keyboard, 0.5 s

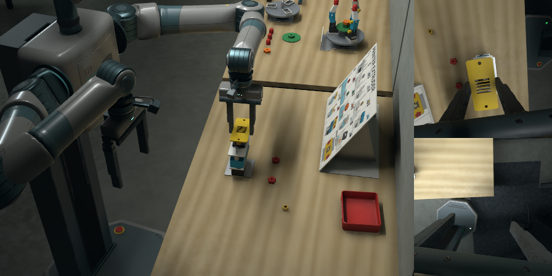R -237 970 1105, 0 100 0, -40 0 -92, 128. L 56 1164 1481, 0 100 0, -98 0 21, 54. Base. Camera 1333, -3 63 78, 100 5 0

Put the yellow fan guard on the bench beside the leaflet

L> d107 r4 s24 x11
